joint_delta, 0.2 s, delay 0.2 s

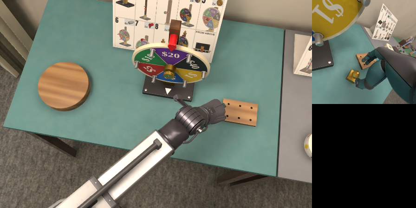R joints 39 85 180 -6 -47 16, 653 -491 101, 7 2 -100, 63 -78 3, 56, tips 15 12 122, 24 83 123, 6 83 123, -8 31 78, -18 32 70. Torso joints 703. Base. Camera 315 -360 1131, 31 5 -95, 16 -99 0

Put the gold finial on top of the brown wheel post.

R492495508461481511499t500501500i500500500m500499500r500500500l500500500 B500500500
